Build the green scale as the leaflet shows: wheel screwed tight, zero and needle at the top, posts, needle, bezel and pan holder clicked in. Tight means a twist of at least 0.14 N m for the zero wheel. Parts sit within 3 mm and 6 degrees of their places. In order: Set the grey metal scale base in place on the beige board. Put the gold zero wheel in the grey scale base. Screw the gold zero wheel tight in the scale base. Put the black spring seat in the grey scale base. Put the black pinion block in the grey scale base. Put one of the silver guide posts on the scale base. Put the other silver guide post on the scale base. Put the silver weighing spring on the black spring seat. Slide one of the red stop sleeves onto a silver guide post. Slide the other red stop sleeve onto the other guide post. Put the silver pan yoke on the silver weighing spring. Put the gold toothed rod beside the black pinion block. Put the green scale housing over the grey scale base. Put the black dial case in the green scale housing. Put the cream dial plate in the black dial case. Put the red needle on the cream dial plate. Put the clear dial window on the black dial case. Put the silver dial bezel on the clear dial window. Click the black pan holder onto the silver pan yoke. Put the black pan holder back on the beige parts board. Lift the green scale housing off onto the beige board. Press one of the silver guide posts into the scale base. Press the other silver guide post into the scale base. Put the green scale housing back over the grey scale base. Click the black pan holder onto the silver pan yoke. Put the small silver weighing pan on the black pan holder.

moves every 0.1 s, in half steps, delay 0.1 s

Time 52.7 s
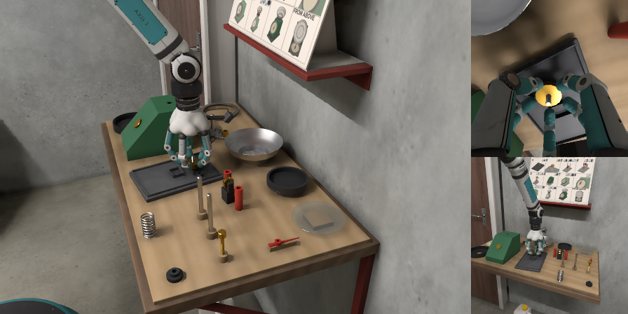C530 R471638491500600501428501431045t500470645i528492646m519524646r482525645l471489646e405499477

R500498500499396498500r499501501l499500501
R497498499500396500500
R497498499500396500500
R499498498500396500500
R499498498500394500500
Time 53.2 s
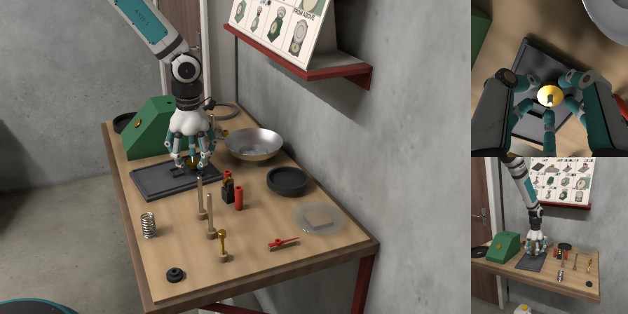C530 R471638491500600500517500401052t500466646i532490647m520527647r480527646l467489647e405499477

R497498499500394500500
R497498499500396500500
R500498500500396500500
R500498500500396500500
R497498499500396500500
